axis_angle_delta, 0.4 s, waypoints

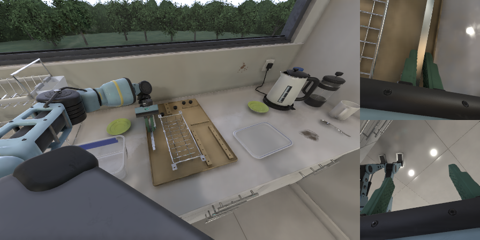R 354 -381 1107, 0 0 -100, 20 -98 0, 90. L 483 361 891, -45 -42 -79, -68 74 0, 11. Base. Head 26 43. Camera 172 37 1353, 65 33 -68, 45 -90 0

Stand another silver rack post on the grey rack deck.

right position: 0.0 0.0 0.0
left position: -7.6 -2.1 9.9; rotation: -0.38 0.91 -0.13 0.2; gripper: 0.0
base: 0.0 0.0 0.0
